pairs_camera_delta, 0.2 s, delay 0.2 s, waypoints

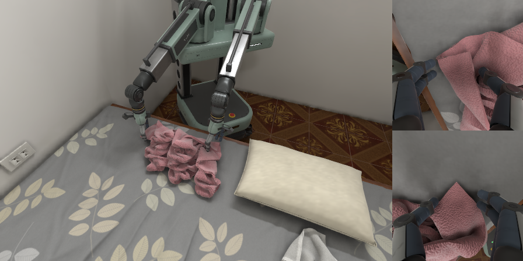R -264 8 1009, -1 69 73, -18 -72 67, 72, tips 0 -45 146, 12 44 147, -12 44 147. L 85 62 949, -4 76 65, -58 51 -63, 79, tips 0 49 146, 12 -48 147, -12 -48 147. Camera 775, 1 -69 -73

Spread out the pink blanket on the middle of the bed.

R: position x=-1 y=+4 z=+4 rotation rx=-0.1 ry=+0.0 rz=+0.0 grip=-1 thumb thumb_x=+0 thumb_y=+2 thumb_z=+0 index index_x=+0 index_y=-2 index_z=+0 middle middle_x=+0 middle_y=-2 middle_z=+0 | L: position x=+0 y=+5 z=+5 grip=-1 thumb thumb_x=+0 thumb_y=-2 thumb_z=+0 index index_x=+0 index_y=+2 index_z=+0 middle middle_x=+0 middle_y=+2 middle_z=+0
